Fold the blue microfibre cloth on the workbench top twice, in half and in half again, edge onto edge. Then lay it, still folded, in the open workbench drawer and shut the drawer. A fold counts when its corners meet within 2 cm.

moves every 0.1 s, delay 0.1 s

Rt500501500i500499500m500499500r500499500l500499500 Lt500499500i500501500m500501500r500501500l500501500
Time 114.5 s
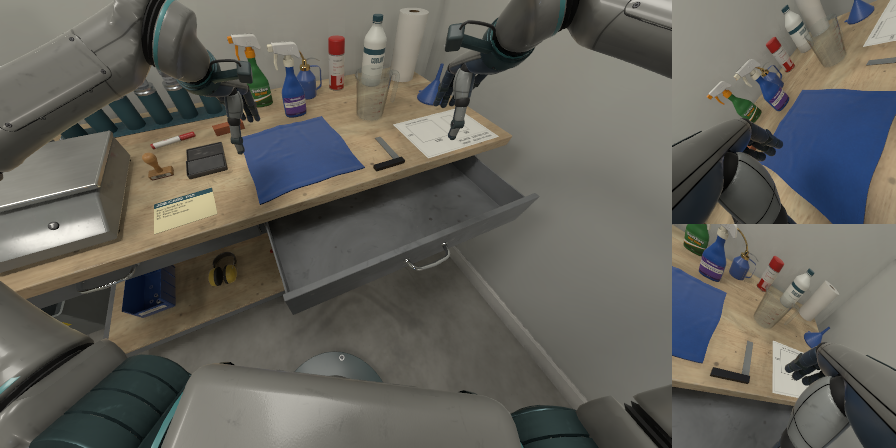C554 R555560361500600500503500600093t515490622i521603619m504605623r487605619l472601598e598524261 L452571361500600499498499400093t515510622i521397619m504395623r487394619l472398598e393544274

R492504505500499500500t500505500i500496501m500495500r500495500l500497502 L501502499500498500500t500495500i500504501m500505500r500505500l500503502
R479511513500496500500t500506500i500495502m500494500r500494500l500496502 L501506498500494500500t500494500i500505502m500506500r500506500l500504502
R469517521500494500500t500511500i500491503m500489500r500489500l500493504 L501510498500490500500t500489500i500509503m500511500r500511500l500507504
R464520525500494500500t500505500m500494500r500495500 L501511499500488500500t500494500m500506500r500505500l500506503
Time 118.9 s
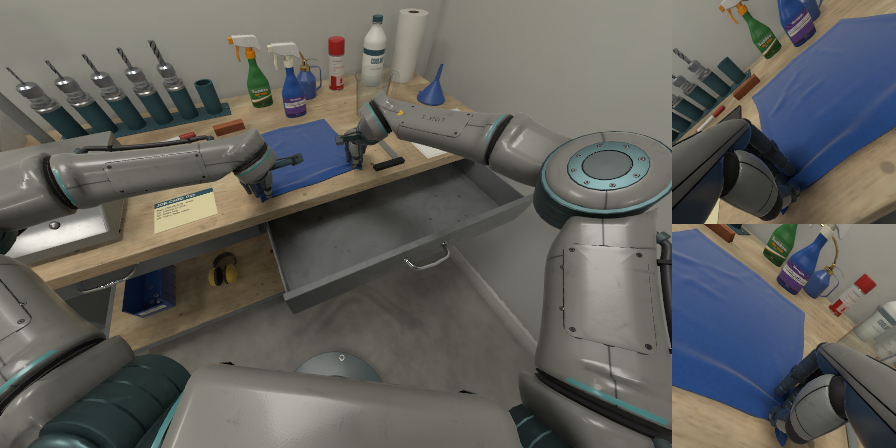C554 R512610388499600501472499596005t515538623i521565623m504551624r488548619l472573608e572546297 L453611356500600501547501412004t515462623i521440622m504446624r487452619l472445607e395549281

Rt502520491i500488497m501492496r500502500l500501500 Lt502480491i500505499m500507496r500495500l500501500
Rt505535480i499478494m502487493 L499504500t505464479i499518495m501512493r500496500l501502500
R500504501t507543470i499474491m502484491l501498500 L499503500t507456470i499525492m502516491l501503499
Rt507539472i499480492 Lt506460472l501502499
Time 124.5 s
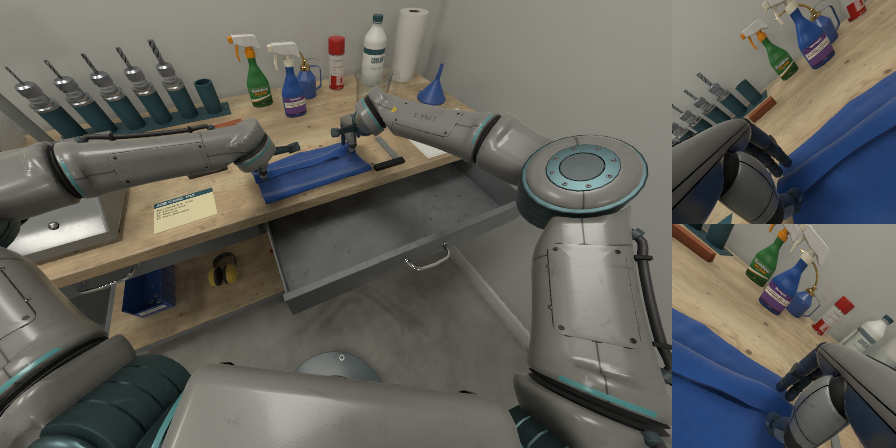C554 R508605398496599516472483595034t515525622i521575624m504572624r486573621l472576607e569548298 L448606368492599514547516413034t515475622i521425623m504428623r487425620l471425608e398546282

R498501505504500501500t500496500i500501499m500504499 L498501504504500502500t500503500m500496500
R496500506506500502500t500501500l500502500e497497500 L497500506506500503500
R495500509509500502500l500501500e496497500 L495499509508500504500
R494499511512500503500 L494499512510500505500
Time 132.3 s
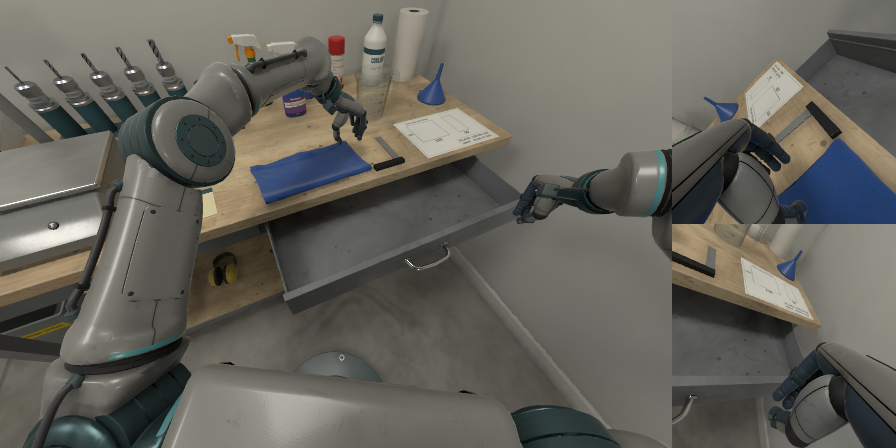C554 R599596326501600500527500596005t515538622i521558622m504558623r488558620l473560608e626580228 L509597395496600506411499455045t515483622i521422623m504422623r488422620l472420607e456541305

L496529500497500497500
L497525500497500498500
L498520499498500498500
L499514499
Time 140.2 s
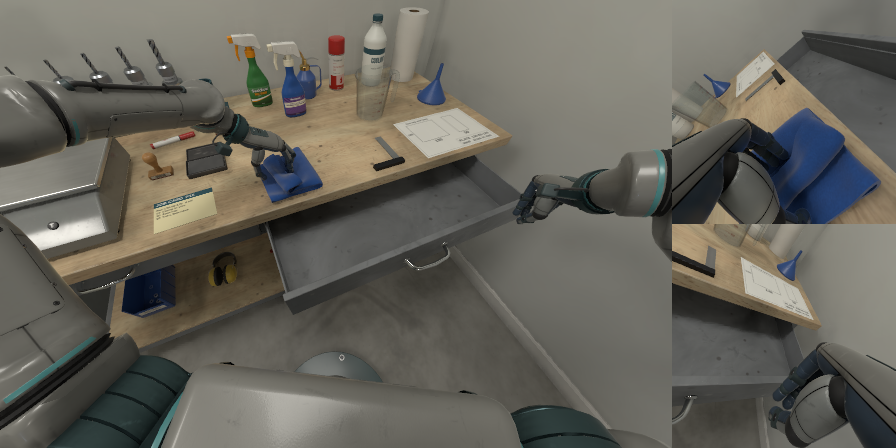C554 R599596326501600500527500596005t515538622i521558622m504558623r488558620l473560608e626580228 L457606369500600500411500455060t515490622i521415623m504415623r488414619l472414605e412529283

L482499492
L481499491
L480497490
L481492490
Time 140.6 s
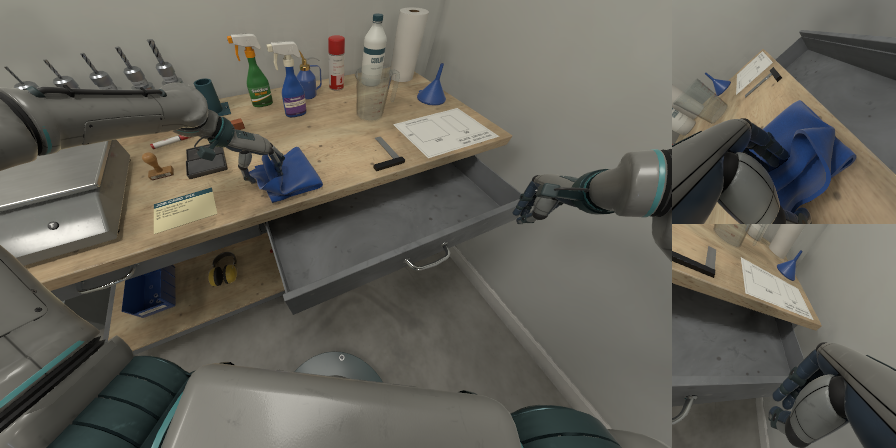C554 R599596326501600500527500596005t515538622i521558622m504558623r488558620l473560608e626580228 L450606365500600500411500455060t515490622i521415623m504415623r488414619l472413605e408530279

L482487491500499500500
L488477496500493500500
L494471501499486501500t500501500m500499500
L499477503499483501500
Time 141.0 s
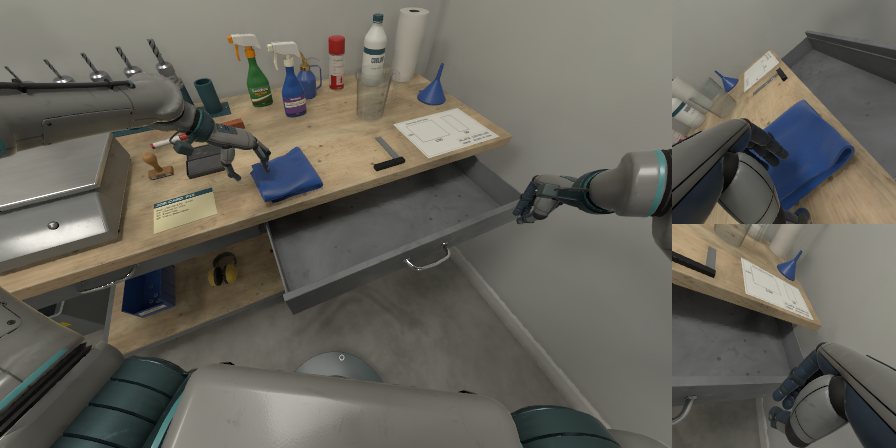C554 R599596326501600500527500596005t515538622i521558622m504558623r488558620l473560608e626580228 L444598363501600500414501448060t515490622i521415623m504415623r488414619l472413605e405528273

L502488504500483500500i500499500r500499500l500499500
L502494505500482500500t500501500
L502495506499482500500t500502500i500498500m500499500r500498500l500498499
L503496506500482500500i500499500r500499500l500499500
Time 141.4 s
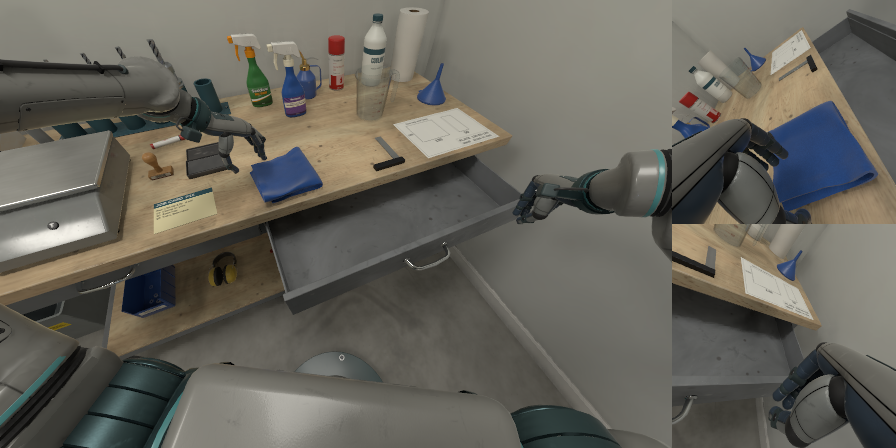C554 R599596326501600500527500596005t515538622i521558622m504558623r488558620l473560608e626580228 L444593364500600500431500427061t515491622i521414623m504414623r488414619l472413605e411520268

L504496505500482501500i500499500m500498500r500499500l500499500
L504496505500482501500r500499500
L504496506500483500500t500501500i500499500l500499500
L504496507500483500500r500499500
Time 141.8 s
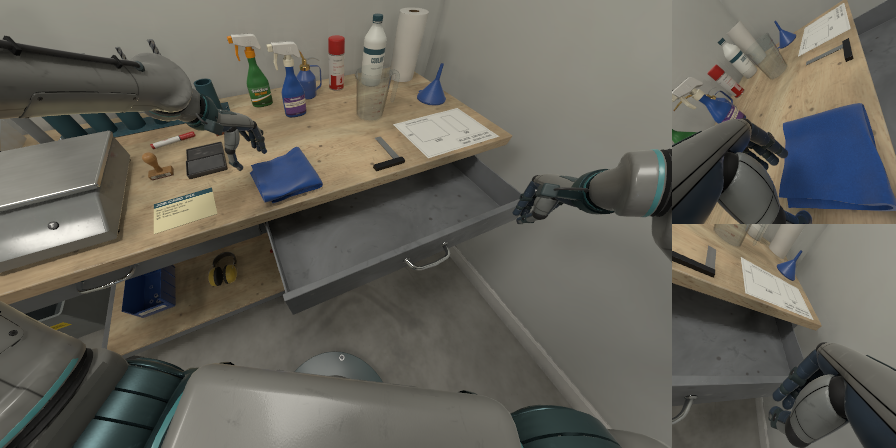C554 R599596326501600500527500596005t515538622i521558622m504558623r488558620l473560608e626580228 L446591367500600500453500412064t515492622i521413623m504412623r487412619l472412605e421513267

L503496507500482500500t500502500i500499500m500499500r500499500l500498499
L504496507500482500500t500501500r500499500
L504496507500483501500t500501500i500499500m500498500r500498500
L505496508500483501500t500501500
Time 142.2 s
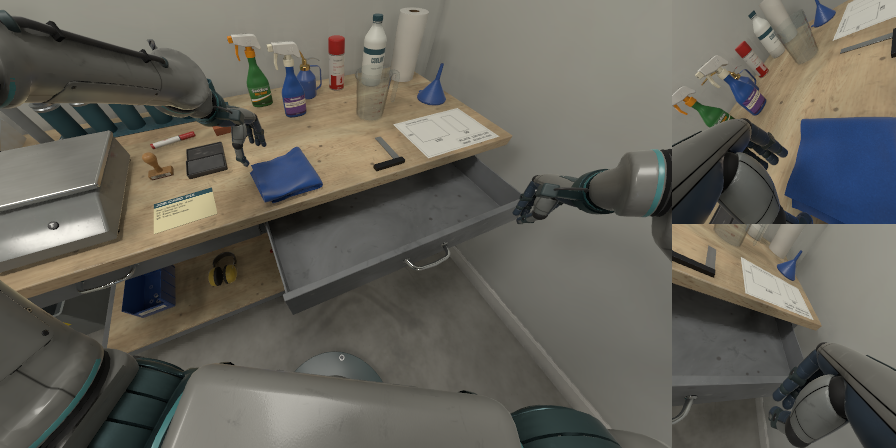C554 R599596326501600500527500596005t515538622i521558622m504558623r488558620l473560608e626580228 L447589370500600500481500402067t515493622i521411623m504411623r487411619l472410604e438508267

L504496508500482500500i500499500l500499500
L504496507500482500500t500501500
L503497506499484500500t500501500
L502498504500490501500
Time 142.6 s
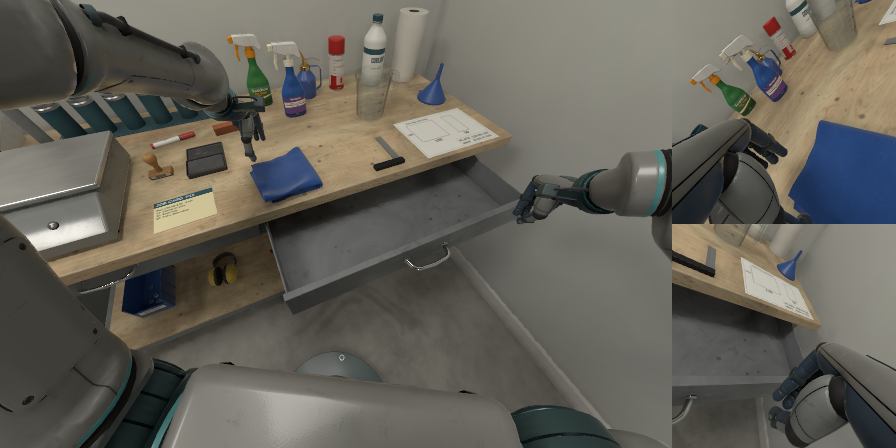C554 R599596326501600500527500596005t515538622i521558622m504558623r488558620l473560608e626580228 L449587373501600500504500400069t515494622i521410623m504410623r487410619l472409604e450507268

L501499502500496501500
hold
hold
L486507501498495498500t500499500m500501500r500502500l500502501
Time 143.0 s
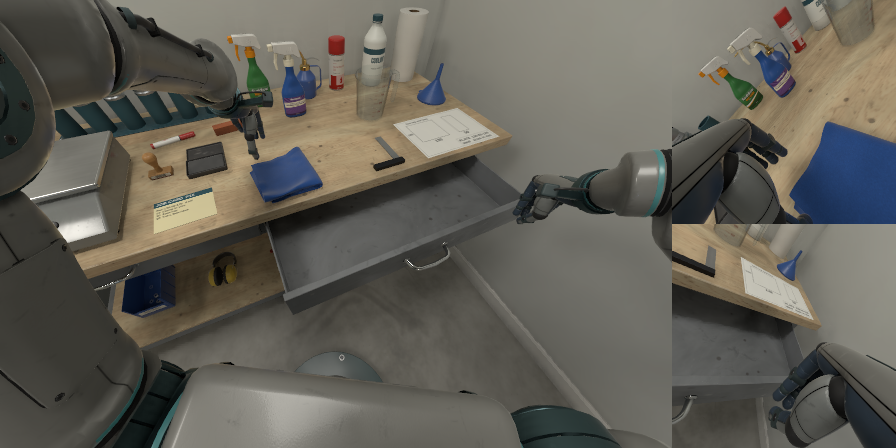C554 R599596326501600500527500596005t515538622i521558622m504558623r488558620l473560608e626580228 L449586374500600500510500401069t515495622i521410623m504410623r487410619l472409604e457508269

L472514502497490496500t500494500i500503500m500502500r500505500l500505502
L464518503496487496500t500495500i500505500m500505500l500504501
L462518504496486496500i500505500m500505500r500506500l500504501
L463517504496486496500t500498500i500505500m500505500l500503501
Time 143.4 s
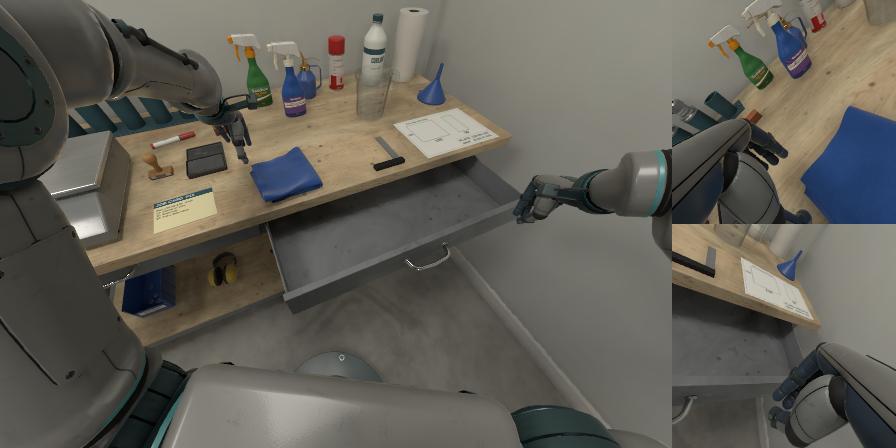C554 R599596326501600500527500596005t515538622i521558622m504558623r488558620l473560608e626580228 L438592375506600495525494403062t515490622i521414623m504413623r487414619l472413605e454510273

L466516503496487496500i500505500m500505500r500504500l500504501
L470514502497488496500t500498500m500504500r500503500l500502500e495509516
L476512502497490497500t500497500l500502501e497508513
L486507501t500496500
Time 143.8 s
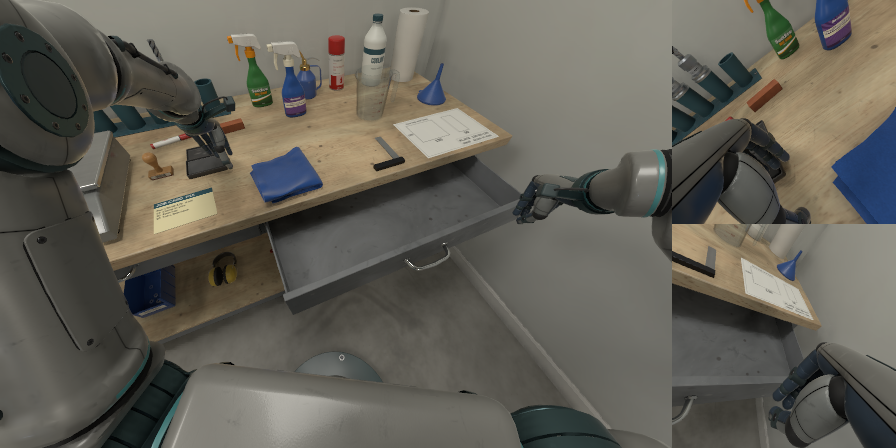C554 R599596326501600500527500596005t515538622i521558622m504558623r488558620l473560608e626581228 L424599375514599492542487410054t515488622i521419623m504419623r487419619l472417606e450514280

Li500503500m500501500
Li500501500
Lt500495499i500503500m500502500
Lt499500500i500499500m499500500
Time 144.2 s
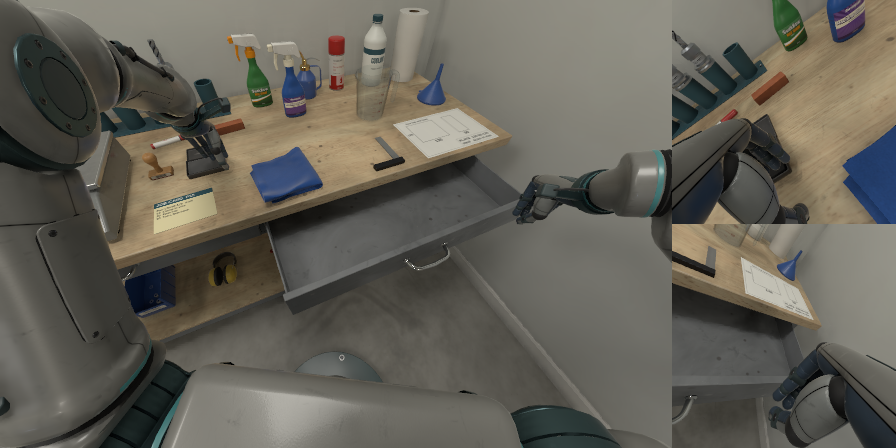C554 R599596326501600500527500596005t515538622i521558622m504558623r488558620l473560608e626580228 L422600375514599491544486412049t515485622i521421623m504420623r487419619l472418606e449515282

R500500500 Lt500501500m500499500
Li500497500m500499500
Lt500507501i499492500m500509497r500505499l500501500
Lt500512501i496484498m501524490r500519495l502514501
Lt500520500i495480496m502538474r502536481l505534493
Lt500520499i495483496m502532471r503541468l508544475
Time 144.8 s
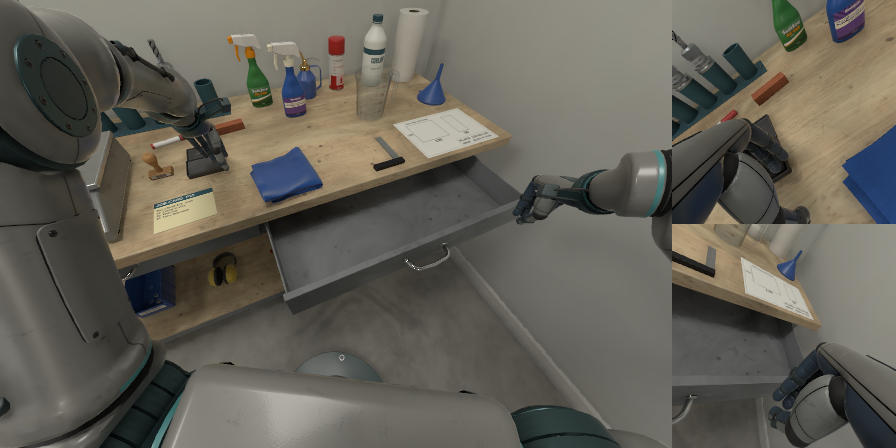C554 R599596326501600500527500596005t515538622i521558622m504558623r488558620l473560608e626581228 L422600375514599491544486411053t515490623i520413623m504429620r487425618l473421607e449515282

Lm501519479r505529469l508535466
Li499496499m501507490r504514479l506517474
Lm500504493r500504493l502504487
Lr500502493l501501494
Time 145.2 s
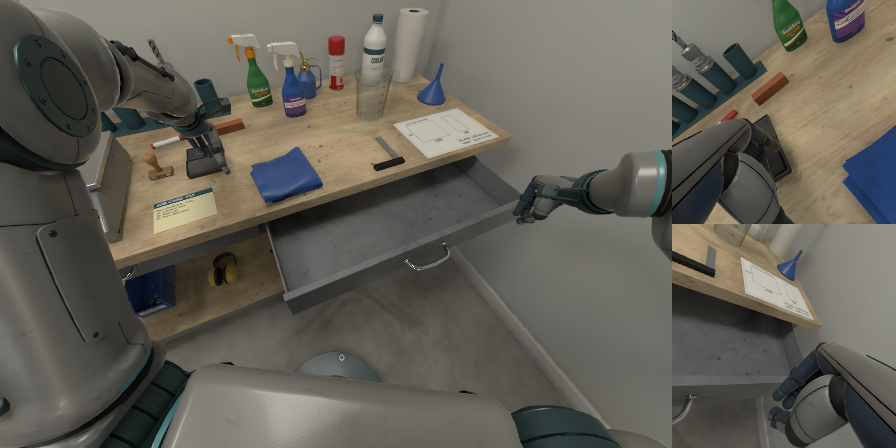C554 R599596326501600500527500596005t515538622i521558622m504558623r488558620l473560608e626581228 L422600375514599491544486411065t515509622i515397618m506461592r491466585l481466577e449515282

L505501498502499500500t500487500i500511503l501501496
L513501494504498499500l501501497
L520501490506497498500t500488500i500510503
L522502489507497498500t500488500i500508502
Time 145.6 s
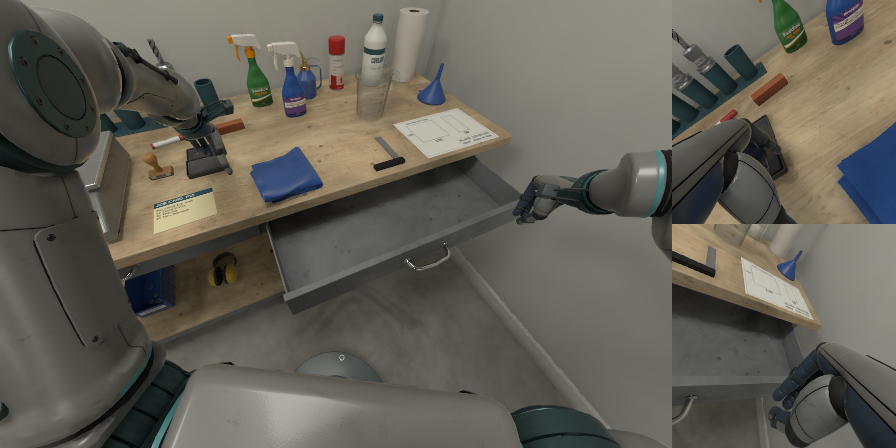C554 R599596326501600500527500596005t515538622i521558622m504558623r488558620l473560608e626581228 L425600374515599494545488412051t515501622i515404621m506464587r491468579l482468571e451514280

L521503489508496498500t500489500i500508501
L520504490509496498500t500491500i499511501
L519507492507497499500t500494500i499512501
L516512495t500496500i500516500
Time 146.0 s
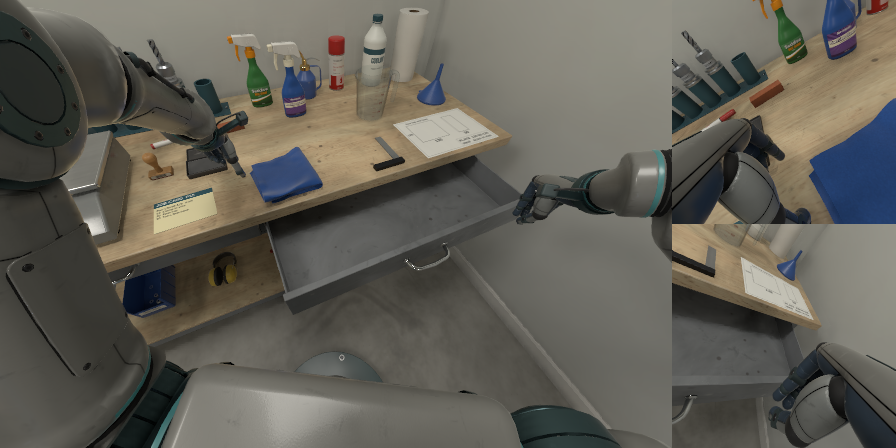C554 R599596326501600500527500596005t515538622i521558622m504558623r488558620l473560608e626581228 L434601371518598507550497413034t515488622i515415623m506464587r491468579l482468571e456510274

L511512498t500496500i500513500
L505507500t500495500i500507500
L501502500500500499500t500494500i500504500
Lt500493500
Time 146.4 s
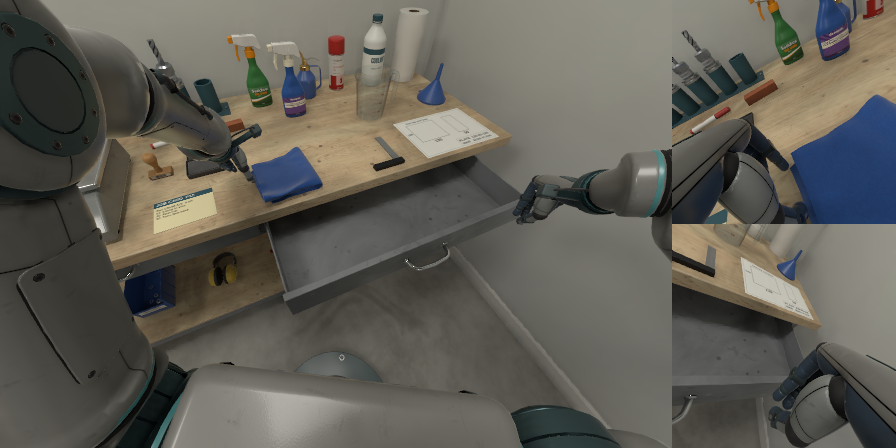C554 R599596326501600500527500596005t515538622i521558622m504558623r488558620l473560608e626581228 L439605369518598510551500414021t515483622i515430623m506464587r491468579l482468571e459510273

Lt500492500
Lt500500499i500504499m500500499
L499503501t501494498i501510498m501501497r500501497l501500498
L498507502t500498500i500499500m501500500r500500499l500499500
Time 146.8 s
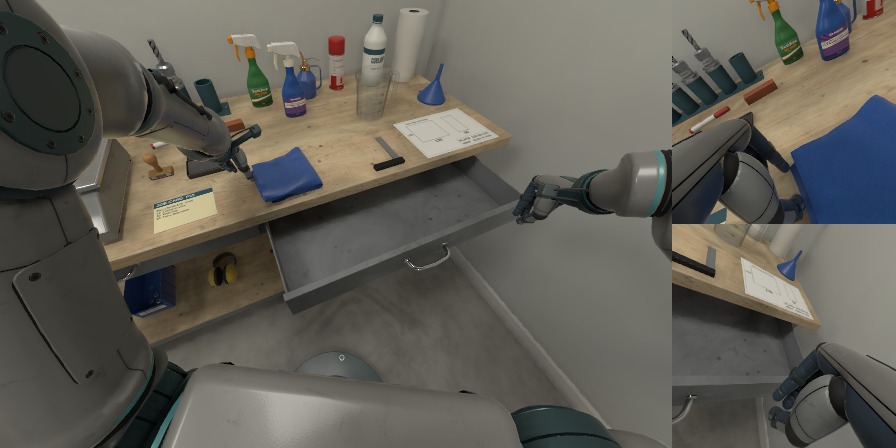C554 R599596326501600500527500596005t515538622i521558622m504558623r488558620l473560608e626581228 L439606369518598510551499414012t515475622i515433623m506464587r491468579l482468571e459510273

L499509502m500500501
L501509502i499494501l500500501
L503506502
L505504502
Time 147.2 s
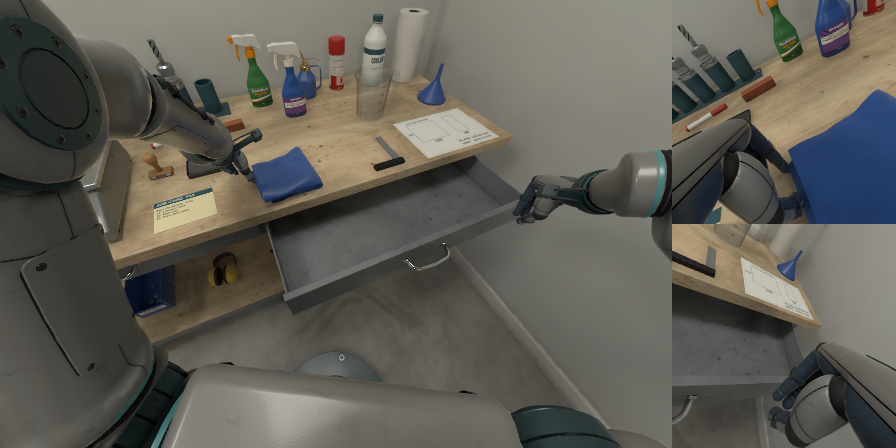C554 R599596326501600500527500596005t515538622i521558622m504558623r488558620l473560608e626581228 L438609370518598510551499414010t515474622i515432623m506464587r491468578l481467570e458511276

L504502502t500499500
hold
hold
L500499499
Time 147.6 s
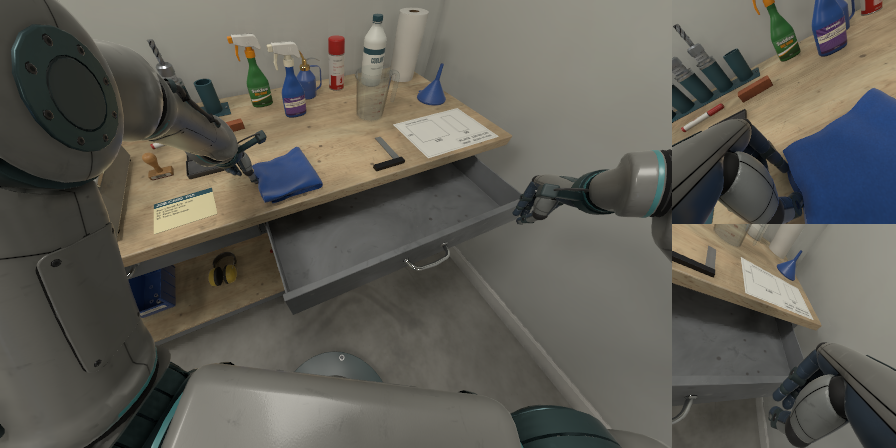C554 R599596326501600500527500596005t515538622i521558622m504558623r488558620l473560608e626581228 L440610371518598510551499414010t515473622i515432623m506464587r491468578l481468570e458512277

L499494499501499501500
L500489499502498501500
L502487500
L505489501
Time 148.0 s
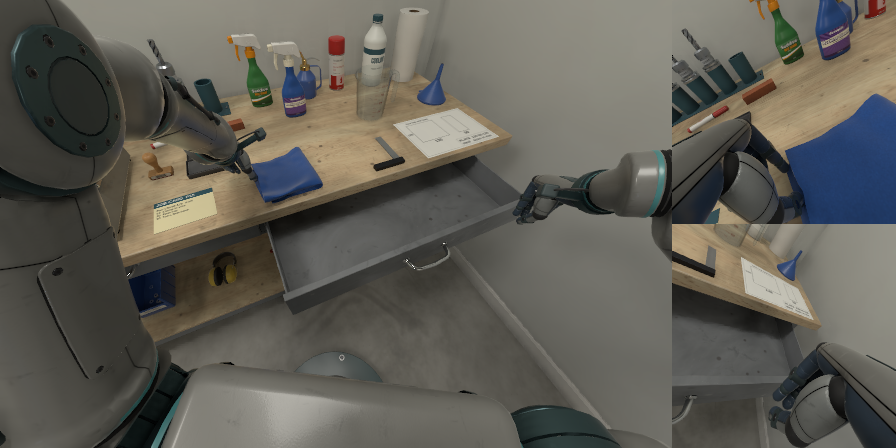C554 R599596326501600500527500596005t515538622i521558622m504558623r488558620l473560608e626581228 L440607371517598512553501415010t515473622i515432623m506464587r491468578l481468570e460511275

L506495501
L505501502
L503507501
L501512500
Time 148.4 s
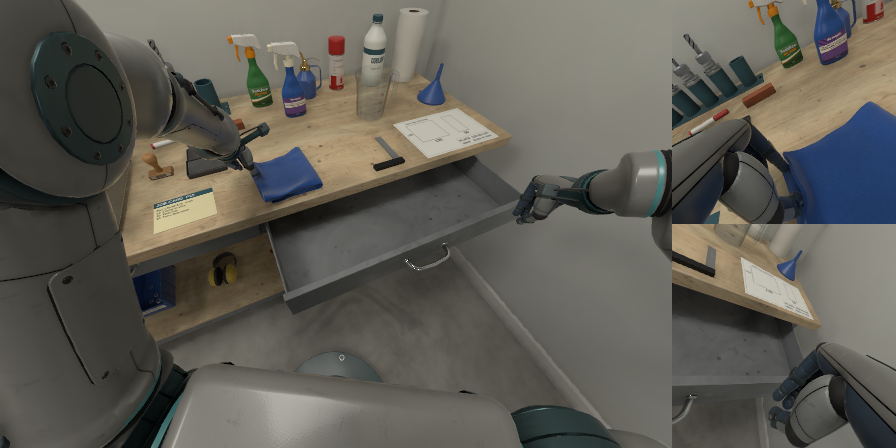C554 R599596326501600500527500596005t515538622i521558622m504558623r488558620l473560608e626581228 L442605371517598512553501415010t515473622i515432623m506464587r491468578l481468570e463511274

L499513499
L498512499
L499508499
hold
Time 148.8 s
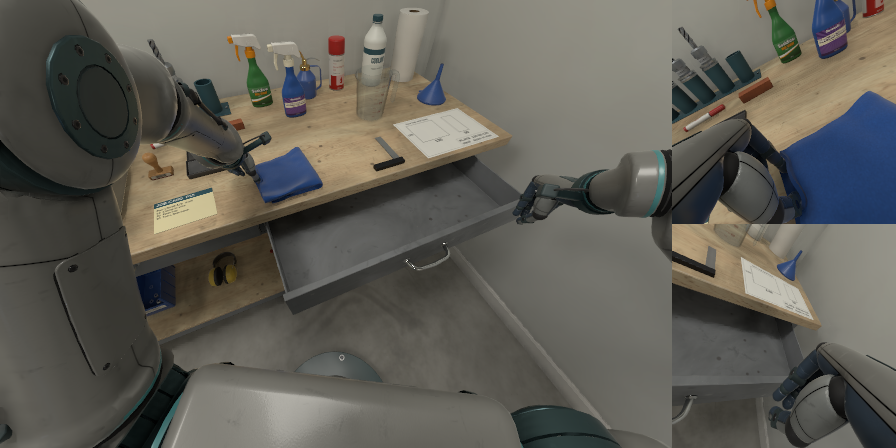C554 R599596326501600500527500596005t515538622i521558622m504558623r488558620l473560608e626581228 L442610371517598512553501415009t515473622i515432623m506464587r491468578l481468570e462512276

hold
Lt499501500
hold
L500503500
L500504499t499496500i500504499
L501504498
L502503497i500503500
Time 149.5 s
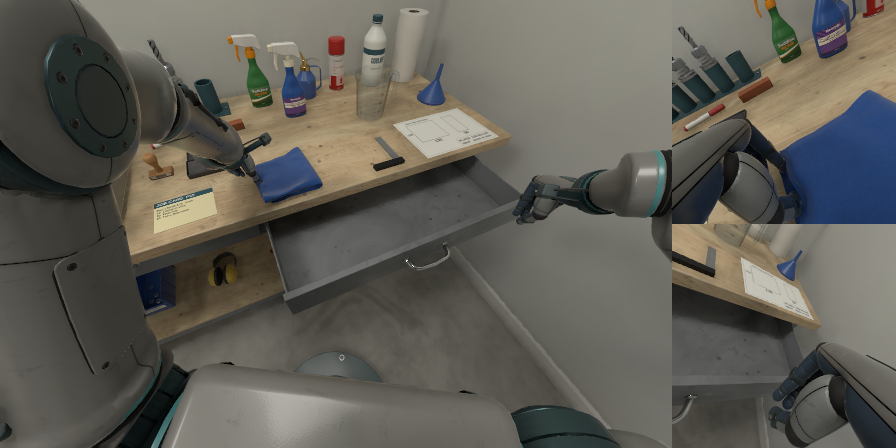C554 R599596326501600500527500596005t515538622i521558622m504558623r488558620l473560608e626581228 L441610371517598513553502415008t516472622i515432623m506464587r491468578l481468570e461512277

L502503497t499496500i500499500
L502503497
L502503497t499497501i500502500
L502503497t499497500i500501500
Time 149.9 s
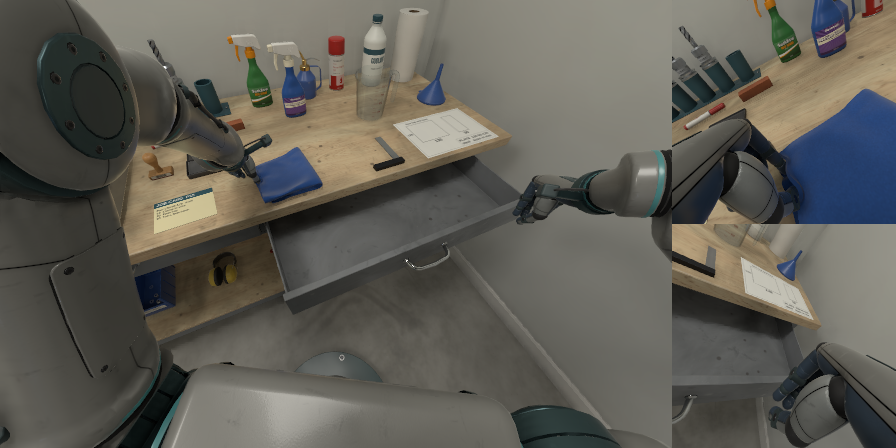C554 R599596326501600500527500596005t515538622i521558622m504558623r488558620l473560608e626581228 L442611370517598513553502415002t516466621i515434622m506464587r491468578l481468570e462512276

L502503497
Lt499498501i500503500
L501503499t499499501
Lt499498501i500504500
